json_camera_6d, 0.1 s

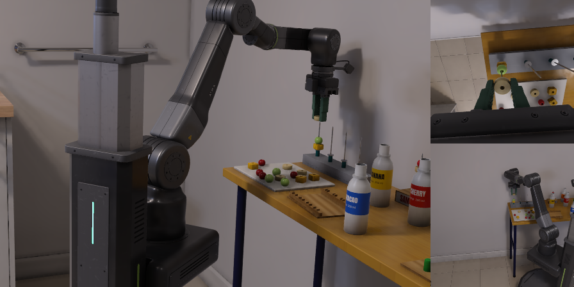R 312 -81 2128, -4 98 22, 42 21 -88, 28. Base. Camera 1352, 4 -97 -22
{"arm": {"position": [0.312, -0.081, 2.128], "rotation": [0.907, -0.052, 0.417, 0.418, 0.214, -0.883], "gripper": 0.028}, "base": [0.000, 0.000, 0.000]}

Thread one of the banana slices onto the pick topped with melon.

{"arm": {"position": [0.315, -0.082, 2.129], "rotation": [0.910, -0.058, 0.410, 0.412, 0.216, -0.885], "gripper": 0.023}, "base": [0.000, 0.000, 0.000]}
